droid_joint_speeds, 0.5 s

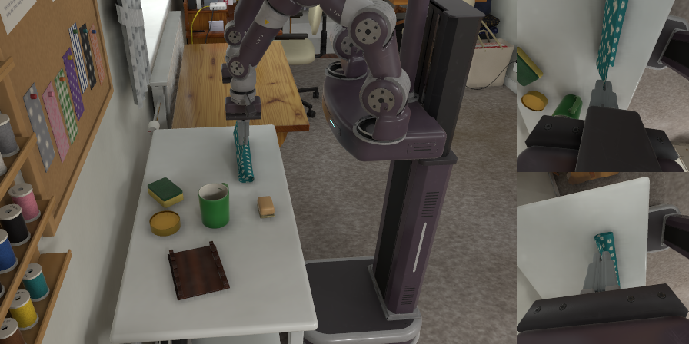R joints 5 17 26 108 0 29 -94, 399 -217 149, -1 0 -100, -100 0 1, 2. L joints -25 18 31 99 0 31 -65, 395 32 149, 1 0 -100, -100 1 -1, 2. Torso joints 730. Base. Camera 434 1219 833, -6 -83 -56, -100 7 -1

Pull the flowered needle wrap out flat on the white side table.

[0.05, -0.17, 0.34, 0.43, -0.01, -0.61, -0.03, 0.94, -0.24, -0.14, 0.31, 0.37, -0.02, -0.54, 0.25, 0.94, 0.000, 0.000, 0.000, 0.000]
